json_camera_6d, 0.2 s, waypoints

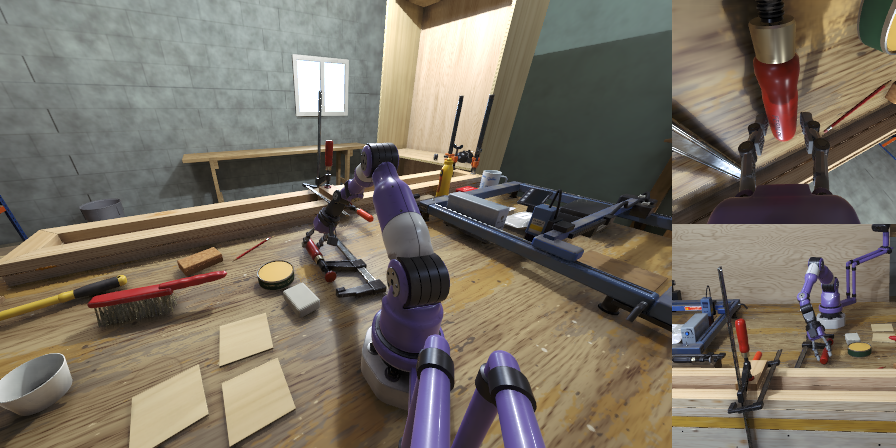R -82 69 804, -48 70 53, -84 -20 -50, 40. Camera 438, 0 -90 -43
{"arm": {"position": [-0.082, 0.069, 0.804], "rotation": [0.248, 0.682, -0.688, -0.843, -0.198, -0.500], "gripper": 0.040}}

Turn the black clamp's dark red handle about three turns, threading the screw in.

{"arm": {"position": [-0.082, 0.069, 0.804], "rotation": [0.248, 0.682, -0.688, -0.843, -0.198, -0.500], "gripper": 0.026}}
